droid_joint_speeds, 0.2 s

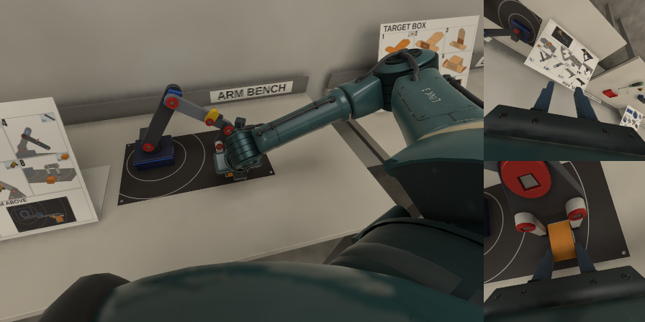R joints 81 52 -112 117 37 -70 -79, 462 -242 29, 49 -16 -86, -32 -95 -1, 39. L joints 108 62 -54 114 94 -110 -124, 410 289 465, 56 -5 -82, -6 99 -10, 39. Torso joints 415. Base. Head -32 48. Camera 96 -42 521, 57 -35 -74, -53 -85 0

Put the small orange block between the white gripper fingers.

[-0.01, -0.02, 0.01, -0.12, 0.02, 0.08, -0.06, 0.74, 0.00, 0.00, 0.00, 0.00, 0.00, 0.00, 0.00, 0.64, 0.000, 0.000, 0.000, 0.00, 0.00, 0.00]
